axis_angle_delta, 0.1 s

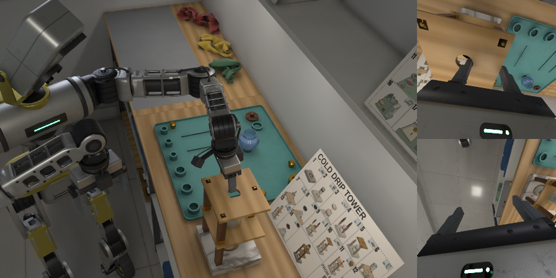R 404 4 361, 0 0 -100, 0 100 0, 110. L 500 340 283, 5 13 -99, -93 37 0, 62. Base. Camera 1059 -234 1205, -54 48 -69, 63 77 4

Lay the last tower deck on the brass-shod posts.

right position: 0.0 0.0 0.0
left position: 0.0 0.0 -0.5; rotation: -0.27 -0.96 -0.11 0.1; gripper: 4.3
base: 0.0 0.0 0.0
